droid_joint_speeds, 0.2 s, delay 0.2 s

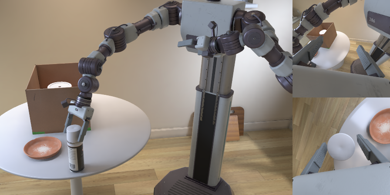R joints 75 23 -94 41 -50 -12 -68, 736 -285 181, 42 -5 -91, -12 -99 0, 89. L joints 57 45 -30 126 -66 40 -131, 344 41 534, -34 -88 -33, -79 46 -40, 104. Torso joints 854. Camera 1520 605 905, -75 -50 -42, -56 83 3

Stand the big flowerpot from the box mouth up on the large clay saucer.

[0.00, 0.02, 0.00, 0.04, -0.01, -0.01, 0.01, 0.14, 0.00, 0.00, 0.00, 0.00, 0.00, 0.00, 0.00, 0.00, 0.000]
